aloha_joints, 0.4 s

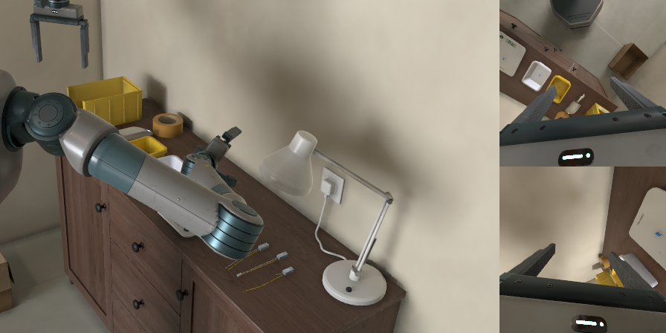R joints -49 66 26 133 -13 -36 20, 522 -530 231, 96 -11 -26, -17 50 -85, 128. L joints 102 9 -81 78 -81 103 -109, 629 -24 395, 0 0 -100, 0 100 0, 128. Torso joints 770. Camera -1080 -758 1114, 86 8 -50, 14 -99 8
[1.774, 0.164, -1.416, 1.369, -1.409, 1.792, -1.903, 1.00, -0.861, 1.155, 0.460, 2.313, -0.232, -0.627, 0.351, 1.00, 0.770]

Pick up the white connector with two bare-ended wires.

[1.773, 0.164, -1.416, 1.368, -1.409, 1.792, -1.904, 1.00, -0.868, 1.011, 0.500, 2.292, 0.056, -0.965, 0.751, 1.00, 0.770]
